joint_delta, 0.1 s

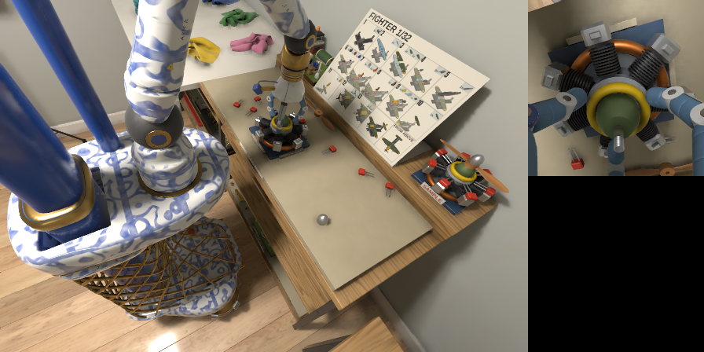R joints 7 13 15 123 -5 44 -34, 420 38 940, 0 0 -100, 71 71 0, 66, tips 0 -40 147, 36 21 147, -36 21 147. Torso joints 518. Base. Camera 37 -445 1451, 35 49 -80, 88 -47 10

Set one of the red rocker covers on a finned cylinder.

R509474503473512552474477t500512500i489494500m511494500 B500500500
